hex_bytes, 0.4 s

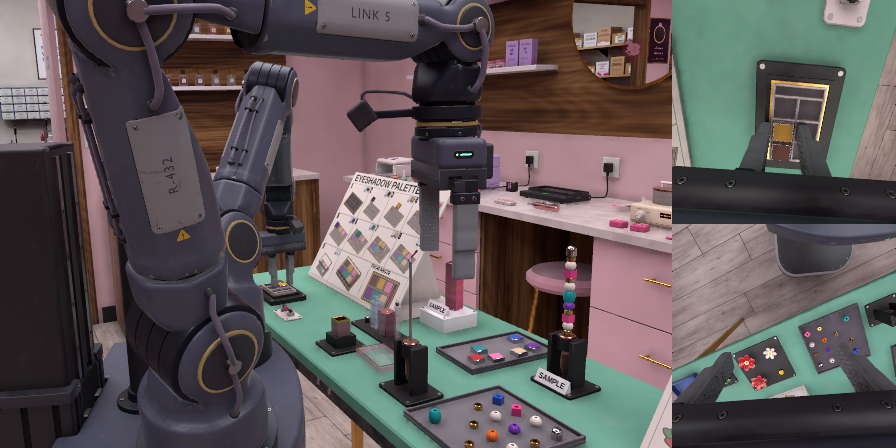R 111 158 641, 0 100 0, -12 0 99, 110. L -139 416 1443, 0 100 0, -89 0 -45, 28. Base. Camera 451, 0 19 98, 100 2 0

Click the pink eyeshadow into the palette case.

8008008008008008000007FE7FF6AB800800800BEA800800800
